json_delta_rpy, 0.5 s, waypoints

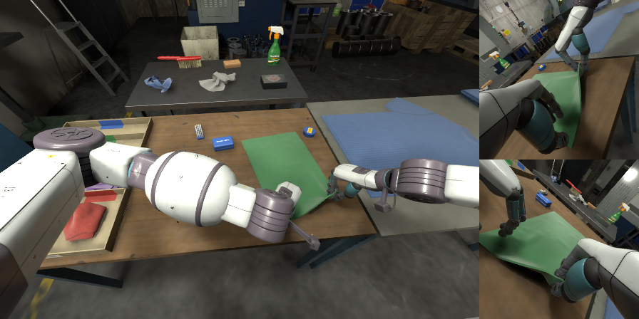R 480 -370 845, 0 0 -100, 93 37 -1, 0, tips 24 46 154, 32 65 156, 7 61 153. L 434 -173 849, 3 -4 -100, -82 57 -5, 31, tips 22 -32 154, 30 -83 154, 6 -83 154. Base. Head -6 50. Camera 205 -8 1407, 63 -6 -77, -10 -100 0

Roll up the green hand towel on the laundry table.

{"right": {"position": {"x": -1.7, "y": -6.1, "z": -0.4}, "thumb": {"thumb_x": 1.1, "thumb_y": 31.7, "thumb_z": -13.1}, "index": {"index_x": -3.3, "index_y": -21.6, "index_z": -9.4}, "middle": {"middle_x": -0.1, "middle_y": -6.6, "middle_z": -3.4}}, "left": {"position": {"x": 4.1, "y": -2.5, "z": -6.4}, "rotation": {"roll": 1.6, "pitch": 1.4, "yaw": 21.0}, "thumb": {"thumb_x": -0.1, "thumb_y": -0.3, "thumb_z": -0.1}, "index": {"index_x": 0.0, "index_y": -0.8, "index_z": 0.4}, "middle": {"middle_x": 0.0, "middle_y": -0.4, "middle_z": 0.3}}, "base": {"forward": -0.1, "left": 0.0, "turn_left": 0.0}}
